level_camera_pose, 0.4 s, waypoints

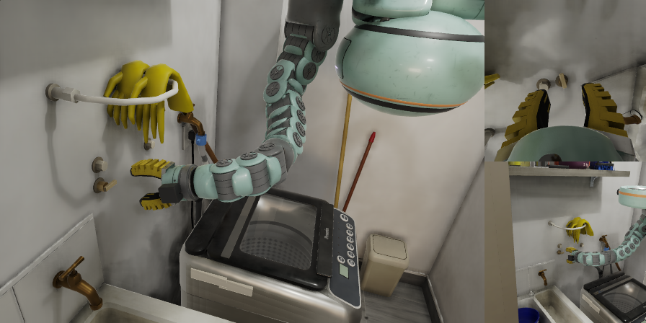R -174 356 560, -93 28 25, 25 96 -14, 48. Camera 1473, 4 46 89, 100 -8 0
R457589390407528525525596486048

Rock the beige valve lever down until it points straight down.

R454588392406525525524597494046
